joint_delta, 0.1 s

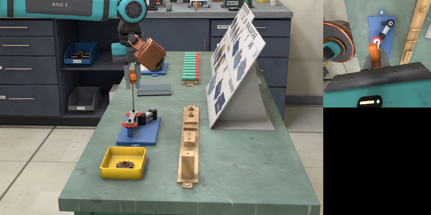R joints -21 -1 98 0 83 98, 609 209 145, 0 1 -100, 98 21 0, 16. Camera 786 -1182 556, -6 94 -33, 100 6 -1

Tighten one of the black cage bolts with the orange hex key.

R498501500496503827484
